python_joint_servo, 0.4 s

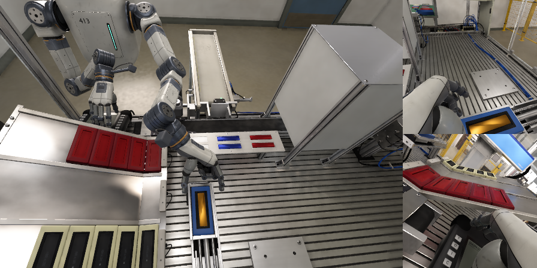R joints 18 -3 -60 126 -35 -106 44, 371 40 134, 30 -2 -95, 95 -2 31, 96, tips 15 -12 123, 21 106 124, 4 106 125, -13 107 122, -28 104 102. L joints 71 23 -38 46 1 -76 110, 696 362 219, 64 1 -77, -1 -100 -3, 57, tips 15 2 124, 15 -97 125, 6 -43 74, -10 -40 66, -21 -39 59. Torso joints 547. Camera 854 309 708, -56 11 -82, 9 99 7
right.servo_j([0.313, -0.050, -1.052, 2.202, -0.617, -1.855, 0.766])
right.gripper.move(0.096)
right.move_thumb(0.015, -0.012, 0.123)
right.move_index(0.021, 0.106, 0.124)
right.move_middle(0.004, 0.106, 0.125)
right.move_ring(-0.013, 0.107, 0.122)
right.move_little(-0.028, 0.104, 0.102)
left.servo_j([1.240, 0.399, -0.666, 0.805, 0.010, -1.326, 1.926])
left.gripper.move(0.057)
left.move_thumb(0.015, 0.002, 0.124)
left.move_index(0.015, -0.097, 0.125)
left.move_middle(0.006, -0.043, 0.074)
left.move_ring(-0.010, -0.040, 0.066)
left.move_little(-0.021, -0.039, 0.059)
torso.move(0.547)

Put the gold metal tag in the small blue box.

right.servo_j([0.312, -0.048, -1.053, 2.201, -0.618, -1.853, 0.768])
left.servo_j([1.154, 0.574, -0.628, 1.188, 0.096, -1.544, 1.888])
left.move_thumb(0.015, 0.003, 0.124)
left.move_index(0.015, -0.096, 0.125)
left.move_middle(0.006, -0.043, 0.075)
